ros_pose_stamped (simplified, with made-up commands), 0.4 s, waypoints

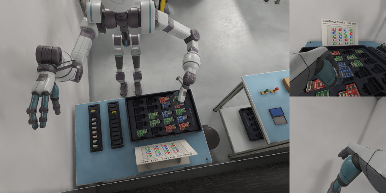R 930 -233 904, 81 0 -58, 58 -1 81, 119, tips 21 -14 152, 30 130 154, 6 130 154. L 576 380 101, 8 -60 -80, -99 -12 -1, 13, tips 21 -34 153, 23 -79 155, 9 -55 79. Base. Camera 1155 101 1582, -40 3 -92, 5 100 2
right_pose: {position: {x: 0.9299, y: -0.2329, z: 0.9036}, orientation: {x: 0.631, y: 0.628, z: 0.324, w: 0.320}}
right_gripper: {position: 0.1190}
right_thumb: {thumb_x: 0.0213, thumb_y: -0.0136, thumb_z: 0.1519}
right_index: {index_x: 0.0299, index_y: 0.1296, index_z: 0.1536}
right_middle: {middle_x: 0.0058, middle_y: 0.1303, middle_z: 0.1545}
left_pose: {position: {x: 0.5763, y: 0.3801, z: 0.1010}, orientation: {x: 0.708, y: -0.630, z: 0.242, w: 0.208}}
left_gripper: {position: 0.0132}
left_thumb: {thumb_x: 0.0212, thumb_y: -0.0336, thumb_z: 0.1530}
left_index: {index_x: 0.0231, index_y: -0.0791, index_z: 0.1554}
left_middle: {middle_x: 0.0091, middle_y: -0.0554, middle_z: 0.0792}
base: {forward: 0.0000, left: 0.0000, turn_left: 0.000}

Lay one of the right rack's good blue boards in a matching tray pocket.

right_pose: {position: {x: 0.9304, y: -0.2335, z: 0.9032}, orientation: {x: 0.631, y: 0.628, z: 0.324, w: 0.320}}
right_thumb: {thumb_x: 0.0212, thumb_y: -0.0135, thumb_z: 0.1519}
right_index: {index_x: 0.0300, index_y: 0.1295, index_z: 0.1536}
right_middle: {middle_x: 0.0057, middle_y: 0.1302, middle_z: 0.1545}
left_pose: {position: {x: 0.5759, y: 0.3831, z: 0.0999}, orientation: {x: 0.709, y: -0.630, z: 0.240, w: 0.206}}
left_gripper: {position: 0.0002}
left_thumb: {thumb_x: 0.0249, thumb_y: -0.0527, thumb_z: 0.1480}
left_index: {index_x: 0.0263, index_y: -0.0587, index_z: 0.1492}
left_middle: {middle_x: 0.0091, middle_y: -0.0554, middle_z: 0.0791}
base: {forward: 0.0000, left: -0.0001, turn_left: 0.000}
